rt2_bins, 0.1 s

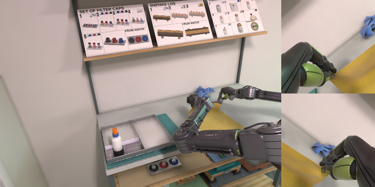R 665 -107 110, 52 5 -85, 85 7 52, 0, tips 15 42 125, 24 50 126, 6 50 127, -10 43 56, -22 42 51. L 662 107 111, 52 -8 -85, -84 14 -52, 0, tips 14 -43 125, 24 -50 125, 6 -48 125, -10 -43 56, -22 -42 51. Base. Camera -258 694 699, 88 -23 -41, -28 -95 -9

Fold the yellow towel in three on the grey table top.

0 121 128 125 128 123 128 255 128 128 128 128 128 128 128 128 128 128 128 128 128 128 128 121 128 125 127 123 128 255 128 128 128 128 128 128 128 128 128 128 128 128 128 128 128 128 128 128
